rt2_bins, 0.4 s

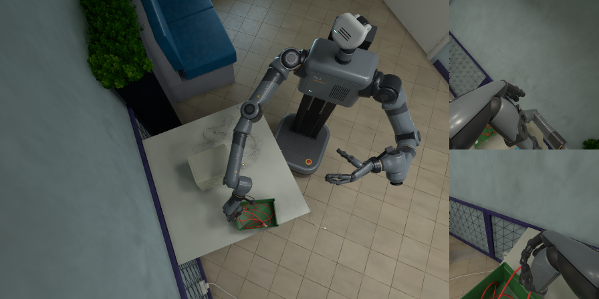R 816 -189 166, 29 35 -89, 78 -63 1, 0, tips 16 39 109, 24 49 110, 6 46 62, -14 43 56. L 491 116 524, -6 -99 -16, -100 5 2, 96, tips 17 13 122, 29 -106 124, 6 -107 125, -18 -107 121. Camera 909 -82 1585, -27 -21 -94, -41 91 -8

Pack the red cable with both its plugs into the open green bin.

0 116 163 104 127 128 141 255 128 128 128 128 128 128 128 128 129 128 128 128 128 128 128 128 128 128 0 128 128 128 128 128 128 128 128 128 128 128 128
